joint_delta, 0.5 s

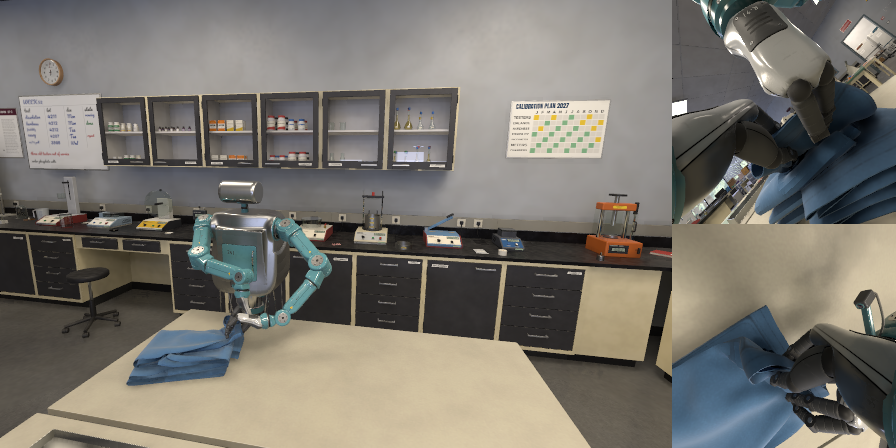R joints 72 -22 -93 57 54 -78 -47, 440 140 98, 59 -43 -68, -33 64 -69, 0, tips 15 36 125, 22 51 126, 5 52 126. L joints 60 53 -100 84 37 39 21, 493 164 99, 41 -62 -67, -31 59 -74, 0, tips 16 -37 125, 22 -51 126, 5 -49 125. Torso joints 358. Base. Camera 1535 863 778, -96 -23 -18, -24 97 1

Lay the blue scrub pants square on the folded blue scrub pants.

R496494500495492496498499t504533485i497480490m500489494 L495499501492500513500500t503469485i497521490m500509495 T499 B500500500
